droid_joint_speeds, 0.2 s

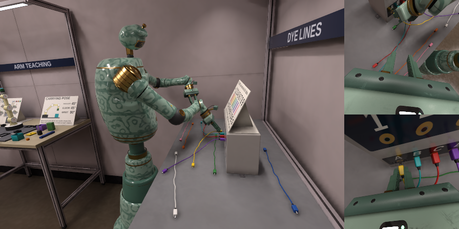R joints 46 -6 -62 66 28 -99 107, 551 10 69, 58 -18 -79, -31 -95 -1, 13. L joints 45 63 -47 110 116 -76 -20, 441 231 205, 16 -59 -79, -97 -26 -1, 30. Torso joints 433. Base. Camera 182 -1105 528, 6 96 -28, 99 -8 -8

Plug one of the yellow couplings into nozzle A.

[0.05, -0.01, 0.00, -0.10, 0.00, 0.09, -0.05, 1.00, 0.00, 0.00, 0.00, 0.00, 0.00, 0.00, 0.00, 0.73, 0.000, 0.000, 0.000, 0.00]
